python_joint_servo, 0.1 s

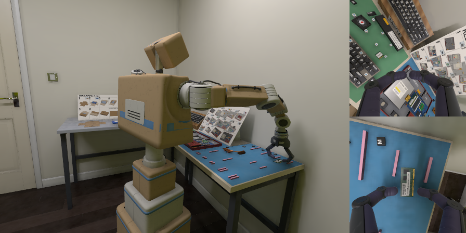R joints 97 32 -128 48 -56 22 -150, 541 -444 10, 17 -2 -99, -11 -99 0, 37, tips 0 -28 130, 0 26 130. L joints 133 58 -123 119 -53 -9 -76, 493 312 209, 62 -17 -77, 51 -66 55, 4, tips 0 11 130, 0 -10 131. Torso joints 450. Base. Camera -462 -686 400, 65 74 -19, 75 -66 4
right.servo_j([1.694, 0.567, -2.228, 0.831, -0.974, 0.377, -2.621])
right.gripper.move(0.037)
right.move_thumb(0.000, -0.028, 0.130)
right.move_index(0.000, 0.026, 0.130)
left.servo_j([2.322, 1.008, -2.153, 2.082, -0.924, -0.149, -1.325])
left.gripper.move(0.004)
left.move_thumb(0.000, 0.011, 0.130)
left.move_index(0.000, -0.010, 0.131)
torso.move(0.450)
base.move(0.000, 0.000, 0.000)

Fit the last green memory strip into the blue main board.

right.servo_j([1.674, 0.566, -2.225, 0.828, -0.956, 0.367, -2.615])
right.gripper.move(0.038)
right.move_thumb(0.000, -0.027, 0.130)
right.move_index(0.000, 0.027, 0.130)
left.move_index(0.000, -0.011, 0.131)
